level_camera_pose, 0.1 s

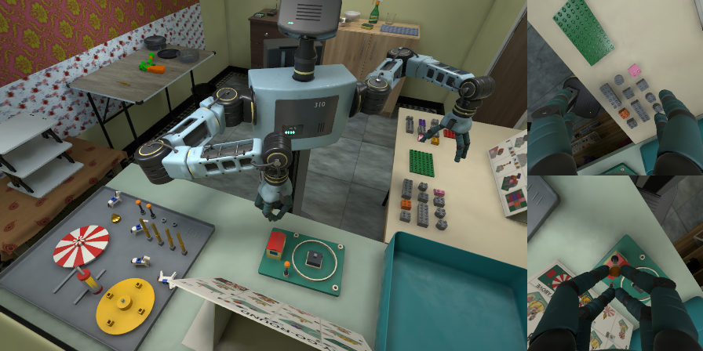R 34 611 496, 0 100 1, 89 -1 46, 11, tips 18 -13 131, 19 14 131, -19 6 131, -19 -6 131. L 641 598 783, -1 100 0, 54 0 -84, 112, tips 19 66 131, 19 -66 131, -19 -66 131, -19 66 131. Base. Camera 1575, 0 69 73, 100 -1 0
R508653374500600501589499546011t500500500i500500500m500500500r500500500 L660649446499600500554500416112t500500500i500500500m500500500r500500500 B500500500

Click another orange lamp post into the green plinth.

R524661376501600501589498546000t500506498i500490496m500489495r500511495
